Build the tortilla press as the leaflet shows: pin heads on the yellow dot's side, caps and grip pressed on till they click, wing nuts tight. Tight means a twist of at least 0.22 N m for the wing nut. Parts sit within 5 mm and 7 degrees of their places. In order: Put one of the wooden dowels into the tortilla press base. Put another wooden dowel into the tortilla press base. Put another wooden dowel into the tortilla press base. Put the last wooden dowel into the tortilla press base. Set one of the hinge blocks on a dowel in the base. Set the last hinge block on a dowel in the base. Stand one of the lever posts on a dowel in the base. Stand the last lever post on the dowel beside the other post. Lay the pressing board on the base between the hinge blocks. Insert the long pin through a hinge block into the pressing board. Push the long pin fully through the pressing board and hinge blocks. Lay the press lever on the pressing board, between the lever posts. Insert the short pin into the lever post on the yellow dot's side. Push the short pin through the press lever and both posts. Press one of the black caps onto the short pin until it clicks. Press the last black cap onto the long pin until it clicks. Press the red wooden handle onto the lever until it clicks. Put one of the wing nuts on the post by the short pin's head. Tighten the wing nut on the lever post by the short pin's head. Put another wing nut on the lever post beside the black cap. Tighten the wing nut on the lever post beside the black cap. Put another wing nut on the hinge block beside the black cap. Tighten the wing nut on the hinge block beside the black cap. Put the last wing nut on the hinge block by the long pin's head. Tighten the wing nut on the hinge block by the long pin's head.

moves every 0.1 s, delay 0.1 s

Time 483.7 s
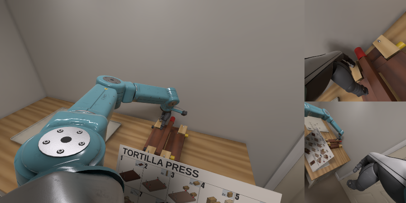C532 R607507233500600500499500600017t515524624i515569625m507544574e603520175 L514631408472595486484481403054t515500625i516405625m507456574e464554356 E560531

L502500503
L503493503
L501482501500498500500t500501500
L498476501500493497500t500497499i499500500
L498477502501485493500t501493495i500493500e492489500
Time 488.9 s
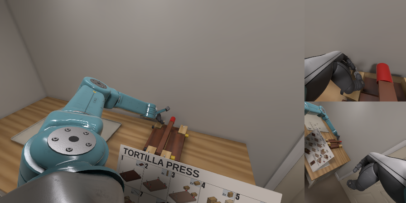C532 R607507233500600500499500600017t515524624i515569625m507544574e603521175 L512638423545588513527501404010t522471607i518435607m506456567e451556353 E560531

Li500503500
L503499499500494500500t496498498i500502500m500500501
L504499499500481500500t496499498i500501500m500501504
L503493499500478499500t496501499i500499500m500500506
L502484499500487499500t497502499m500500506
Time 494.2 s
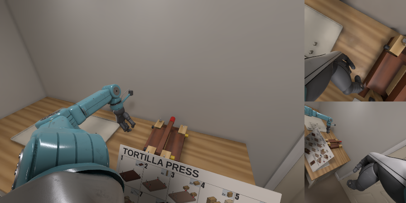C532 R607507233500600500499500600017t515524624i515569625m507544574e603521175 L472626388565557451545418464014t517473606i517432608m506456574e425575334 E560531

L442508469517505514500
L443514469519502514500
L444517470519501512500e477517432
L445519470519501511500e488521429
L447522471521502511500e500526425
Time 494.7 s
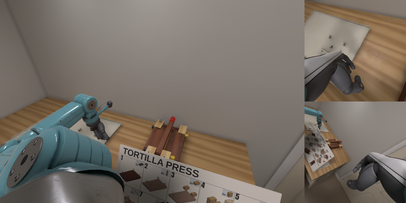C532 R607507233500600500499500600017t515524624i515569625m507544574e603520176 L441631373547583469558445440014t517473606i517432608m506456574e408581304 E560531

L449524472523502512500e508522424
L457523476523503512500
L467519481523503511500
L479518486520503509500
L489517491514503507500
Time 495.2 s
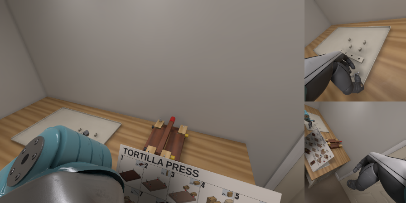C532 R607507233500600500499500600017t515524624i515569625m507544574e603520176 L416642361528596504563485423014t517473606i517432608m506456574e412590267 E560531

L495513496508502504500
L499507499
L500503500
hold
hold
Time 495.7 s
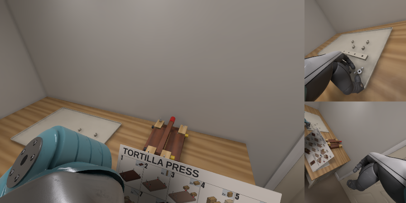C532 R607507233500600500499500600017t515524624i515569625m507544574e603520176 L413648359522596517561500421014t517473606i517432608m506456574e417594259 E560531

L499501505
L498502509501500500500
L499506508
L501509504
L503510502
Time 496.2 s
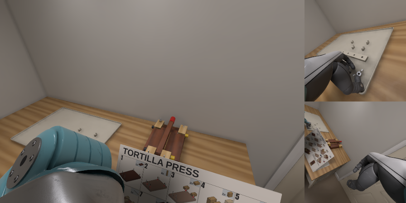C532 R607507233500600500499500600017t515524624i515569625m507544574e603520175 L413650362522596517561500421014t517473606i517432608m506456574e417594261 E560531

L503510501
L502508501
L502507500t500498501i500503500
Lt500496501i500505500
L502504500
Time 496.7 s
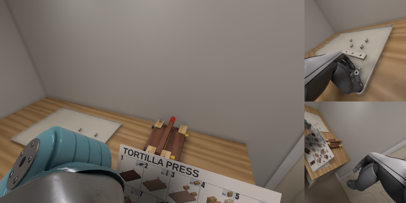C532 R607507233500600500499500600017t515524624i515569625m507544574e603520176 L414653363522596517561500420011t517471606i517434608m506456574e419596262 E560531

Li501505500
Lt501498500i501505500
Lt500498500i500505500
Lt500497500i500505500
Lt500501500i500501499
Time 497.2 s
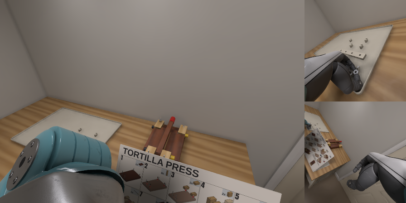C532 R607507233500600500499500600017t515524624i515569625m507544574e603521176 L414653363522596518561501420005t518468606i518441608m506456574e419597262 E560531

Lt500499499i500502498m500500498
Lt501497499i501503498m500500497
Lt500497499m500500497
Lt500497499i501504499m500500497
Lm500500497
Lm500500497
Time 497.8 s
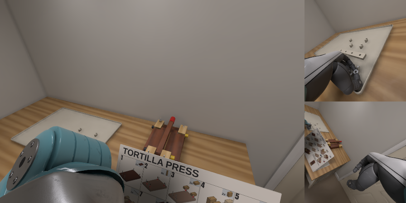C532 R607507233500600500499500600017t515524624i515569625m507544574e603520176 L414653363522596518561501421003t518467606i519441608m507456570e419597262 E560531

Lm500500497
hold
L500501500m500500497
L500498500
L500495500m500500497
L499493500m500499498
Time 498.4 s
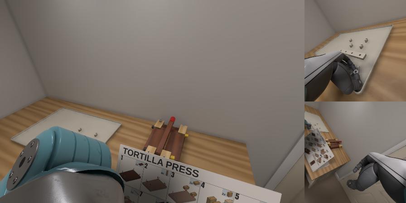C532 R607507233500600500499500600017t515524624i515569625m507544574e603520176 L414653363522596517561501421003t518467606i519441608m507456565e419597262 E560531

L500491500t499500500i500503499m500499500
L500491500m500500502
L500492501m500501503
L500493501t500499499
L500493500
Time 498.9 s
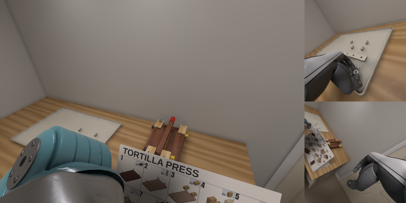C532 R607507233500600500499500600017t515524624i515569625m507544574e603520176 L414649363522596517561500421004t517467607i518441608m507456566e418595262 E560531

hold
hold
L500500500
hold
hold
L502498503490499495500m500500501
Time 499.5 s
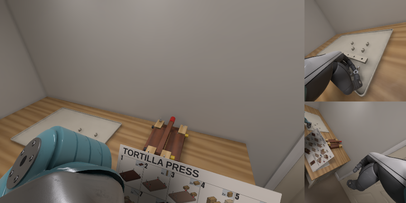C532 R607507233500600500499500600017t515524624i515569625m507544574e603520176 L414647363522596517561500421003t518467606i518441608m507456567e417595262 E560531

L506495508480499490500
L514489514472500486500
L524483518468501483500
L537476522466503482500i500504498
L547472524467505482500t500498499i501504498m500499499
